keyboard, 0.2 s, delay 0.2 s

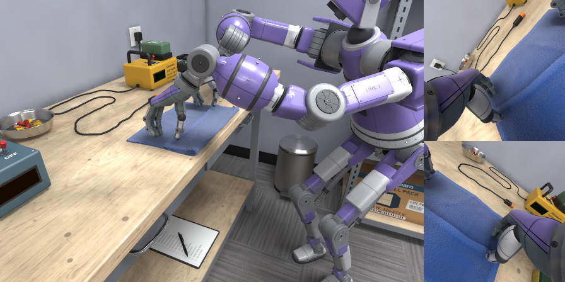R -20 355 898, 9 99 -7, -93 11 35, 38, tips 15 20 124, 21 73 125, 4 73 125, -12 73 122. L -120 354 676, -8 97 -24, 89 -4 -45, 42, tips 15 -18 124, 21 -75 125, 4 -75 126, -13 -76 122. Camera 1039, 0 49 87, 100 0 0

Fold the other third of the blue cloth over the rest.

R> a24 r14 w14 i2 j2 L> a26 r12 w11 k2 j4
